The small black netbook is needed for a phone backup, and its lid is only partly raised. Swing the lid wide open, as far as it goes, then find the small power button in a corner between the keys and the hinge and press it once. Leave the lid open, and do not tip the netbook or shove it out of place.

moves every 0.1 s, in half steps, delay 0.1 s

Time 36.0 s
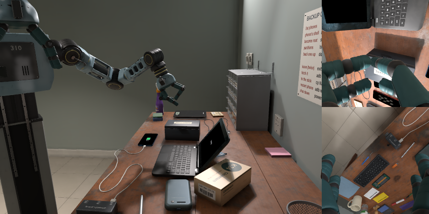C513 R424499378500600500581500558112t519434631i519566631m481566631r481434631e353462401 L513548499541591493410542515000t501499633i519487605m481487606r481513606e437526551

hold
hold
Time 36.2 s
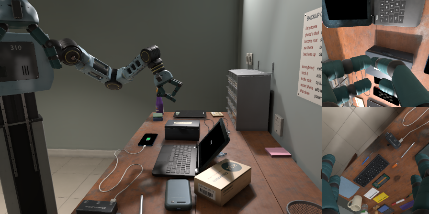C513 R424499378500600500581500558112t519434631i519566631m481566631r481434631e353462401 L512546501542591493411542515000t501499633i519487605m481487606r481513606e436526552

hold
L498498500t500501500i500500501
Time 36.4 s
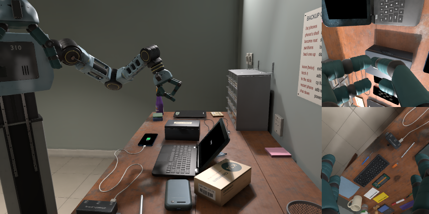C513 R424499378500600500581500558112t519434631i519566631m481566631r481434631e353462401 L512546501541591493410542515000t501499633i519487605m481487606r481513606e436526552

Lt502510503i500495508m500495508r500505508
Lt507529506i500479522m500479522r500521522
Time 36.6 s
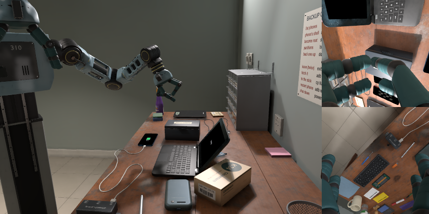C513 R424499378500600500581500558112t519434631i519566631m481566631r481434631e353462401 L512546501541591493410542515000t502502633i519486607m481486607r481513607e436526552

Lt511549503i500459525m500459525r500541525
Lt514552497i500454517m500454517r500547517
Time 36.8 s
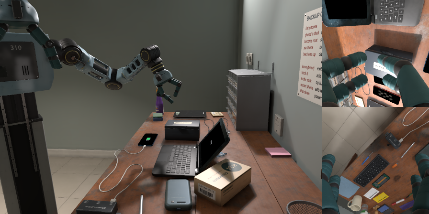C513 R424499378500600500581500558112t519434631i519566631m481566631r481434631e353462401 L512546501541591493410542515043t508528638i519469625m481469626r481531626e436526552

Lt510537494i500466506r500534506
Lt506520493i500481499m500482499r500518499
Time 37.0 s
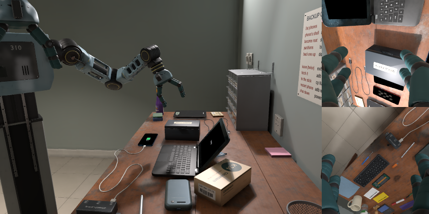C513 R424499378500600500581500558112t519434631i519566631m481566631r481434631e353462401 L512546501541591493410542515101t516558635i519441632m481441632r481559632e436526552

Li500493499
Lt501503498r500503499
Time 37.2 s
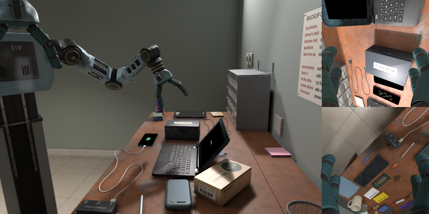C513 R424499378500600500581500558112t519434631i519566631m481566631r481434631e353462401 L512546501541591493410542515112t518565631i519435631m481436631r481564631e436526552

Li500499500
Lm500499500
